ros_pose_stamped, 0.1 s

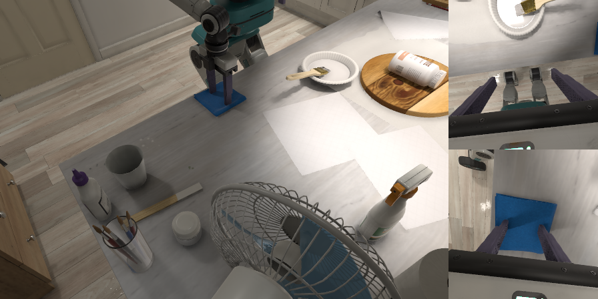R 418 -418 16, 0 0 -100, 100 3 0, 70. L 370 -40 223, 0 0 -100, 0 -100 0, 128. Camera 1054 -862 658, -52 37 -77, 61 79 -4
right_pose: {position: {x: 0.4181, y: -0.4175, z: 0.0160}, orientation: {x: 0.697, y: 0.717, z: 0.000, w: 0.000}}
right_gripper: {position: 0.0696}
left_pose: {position: {x: 0.3705, y: -0.0400, z: 0.2227}, orientation: {x: 1.000, y: 0.000, z: 0.000, w: 0.000}}
left_gripper: {position: 0.1280}

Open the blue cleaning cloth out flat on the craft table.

right_pose: {position: {x: 0.4140, y: -0.4119, z: 0.0215}, orientation: {x: 0.707, y: 0.707, z: 0.001, w: -0.001}}
left_pose: {position: {x: 0.3707, y: -0.0404, z: 0.2227}, orientation: {x: 1.000, y: 0.000, z: 0.000, w: 0.000}}
